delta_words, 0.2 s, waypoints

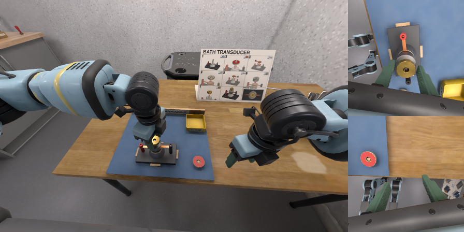R 209 360 150, 0 100 0, 98 0 20, 67. L -70 363 226, 0 100 0, 38 0 92, 47. Base. Camera 481, 0 72 69, 100 0 0

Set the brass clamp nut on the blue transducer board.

R right 0 tipaway 0 L down 1 cw 17 B500500500
